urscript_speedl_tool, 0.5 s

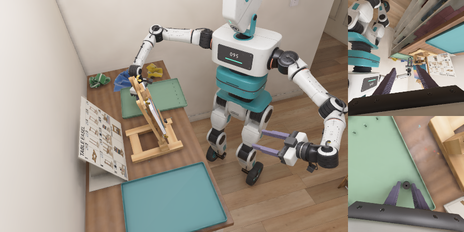R -285 1006 1177, 0 100 0, -40 0 -92, 38. L 295 806 671, -63 38 68, -65 22 -73, 70. Base. Camera 1042, -6 69 72, 100 9 0

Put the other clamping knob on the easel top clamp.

speedl(in_tool([-0.001, 0.000, 0.011, 0.00, 0.00, 0.01]), a=5) # right
rq_move(179) # right
speedl(in_tool([0.000, 0.000, 0.000, 0.00, 0.00, 0.00]), a=5) # left
rq_move(116) # left
set_base([0.000, 0.000, 0.000])
